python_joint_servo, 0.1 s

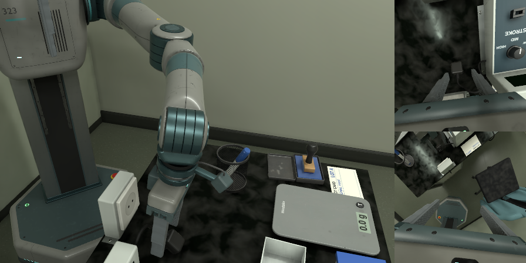R joints 116 26 -84 103 -62 101 -99, 511 -79 370, 0 0 -100, 0 -100 0, 128. L joints 85 6 -87 35 -86 90 -109, 784 95 51, -12 -11 -99, 68 -73 0, 70. Torso joints 595. Camera 1210 -76 584, -73 42 -53, 49 87 1
right.servo_j([2.032, 0.453, -1.460, 1.799, -1.091, 1.767, -1.724])
right.gripper.move(0.128)
left.servo_j([1.475, 0.110, -1.515, 0.603, -1.509, 1.565, -1.904])
left.gripper.move(0.070)
torso.move(0.595)

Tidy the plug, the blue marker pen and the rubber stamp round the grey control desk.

left.servo_j([1.532, 0.137, -1.523, 0.672, -1.522, 1.591, -1.857])
